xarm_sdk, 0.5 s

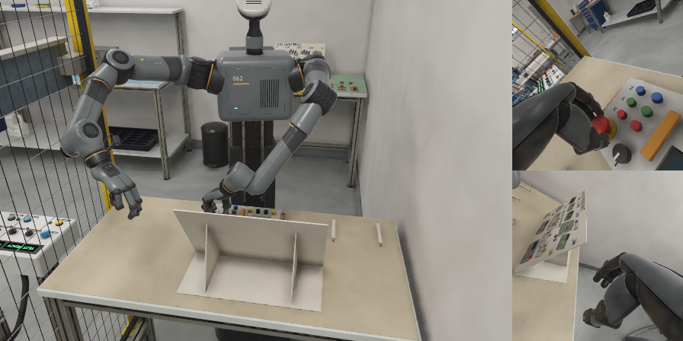R 622 -400 267, 0 0 -100, 66 75 0, 51, tips 16 13 124, 27 81 125, 6 81 125, -13 40 66. L 368 -158 67, 0 0 -100, 55 84 0, 30, tips 17 -23 124, 26 -69 125, 6 -69 125, -14 -43 56. Camera 1590 -121 863, -89 7 -45, 8 100 0
right.set_servo_cartesian([621.6, -399.7, 267.3, -179.9, 0.2, 138.6])
right.set_gripper_position(455)
right.move_thumb(16.5, 13.1, 123.7)
right.move_index(26.6, 80.7, 124.7)
right.move_middle(5.6, 81.1, 124.8)
right.move_ring(-13.1, 40.0, 66.4)
left.set_servo_cartesian([368.4, -158.3, 67.0, -179.9, 0.0, 146.9])
left.set_gripper_position(265)
left.move_thumb(16.6, -22.5, 123.8)
left.move_index(25.5, -68.8, 124.9)
left.move_middle(5.6, -69.0, 124.7)
left.move_ring(-13.5, -42.6, 56.2)

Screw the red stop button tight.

right.set_servo_cartesian([622.1, -400.2, 266.8, -179.9, 0.1, 138.6])
right.move_thumb(16.6, 13.6, 123.7)
right.move_index(26.4, 80.1, 124.7)
right.move_middle(5.6, 81.3, 124.8)
left.set_servo_cartesian([371.4, -159.6, 65.7, -179.9, -0.1, 125.1])
left.set_gripper_position(133)
left.move_thumb(17.0, -34.0, 121.7)
left.move_index(24.5, -61.7, 123.2)
left.move_middle(5.6, -64.0, 123.2)
left.move_ring(-13.4, -42.7, 56.2)
